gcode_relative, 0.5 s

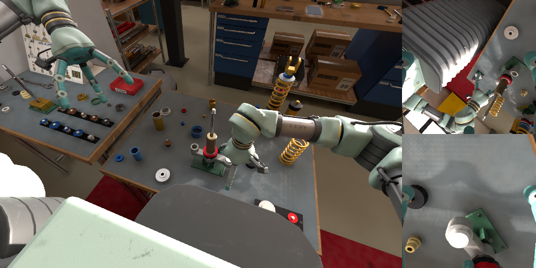R 405 7 828, 1 -1 -100, -44 90 -2, 142, tips 0 -82 147, 71 41 147, -71 40 146. L 335 379 1105, -37 -56 -74, 40 62 -68, 142, tips 0 82 147, 71 -41 147, -71 -41 147. Base. Head 19 51. Camera 99 26 1366, 59 21 -78, 33 -94 0

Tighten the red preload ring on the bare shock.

T1 G91 G1 X14.5 Y-6.0 Z-1.0 A0.0 B0.1 C1.8 S142.1
T1 M100 (middle) -5.5 -2.4 0.0
T2 G91 G1 X-0.4 Y0.4 Z0.0
